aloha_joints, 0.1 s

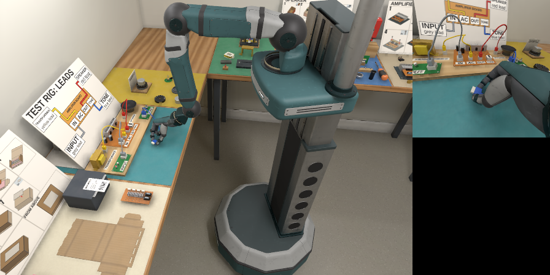R joints 17 79 110 -57 46, 531 -110 816, 42 32 -85, 61 -79 0, 7, tips 15 32 124, 15 64 125, 7 43 71. Torso joints 830. Base. Camera 425 836 1711, -9 -72 -69, -99 14 -2
[0.301, 1.380, 1.925, -0.992, 0.802, 0.07, 0.015, 0.032, 0.124, 0.015, 0.064, 0.125, 0.007, 0.043, 0.071, 0.830, 0.000, 0.000, 0.000]

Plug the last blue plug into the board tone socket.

[0.303, 1.441, 1.912, -1.120, 0.940, 0.04, 0.015, 0.034, 0.124, 0.016, 0.062, 0.125, 0.007, 0.043, 0.071, 0.830, 0.000, 0.000, 0.000]
